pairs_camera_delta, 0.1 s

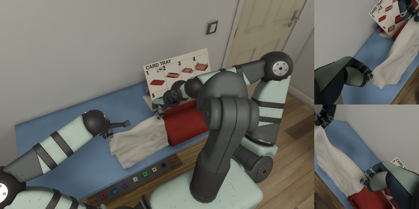R 7 51 854, -4 80 59, -58 -50 64, 0, tips 14 37 102, 18 48 105, 4 47 105, -11 43 102. L -175 118 786, 15 74 66, 34 59 -73, 0, tips 14 -38 102, 17 -49 105, 4 -45 104, -11 -43 102. Base. Camera 911, 0 -71 -71

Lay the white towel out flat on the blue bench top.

R: position x=-8 y=+10 z=+11 rotation rx=+0.3 ry=-0.3 rz=+0.2 thumb thumb_x=+1 thumb_y=+13 thumb_z=-6 index index_x=-1 index_y=-11 index_z=-4 middle middle_x=+0 middle_y=-5 middle_z=-2 ring ring_x=+0 ring_y=+0 ring_z=+0 | L: position x=-6 y=+9 z=+9 rotation rx=+0.5 ry=-0.2 rz=+0.2 thumb thumb_x=+1 thumb_y=-12 thumb_z=-6 index index_x=+0 index_y=+11 index_z=-4 middle middle_x=+0 middle_y=+2 middle_z=-1 ring ring_x=+0 ring_y=+0 ring_z=+0 | base forward=+0 left=+0 turn_left=+0.0
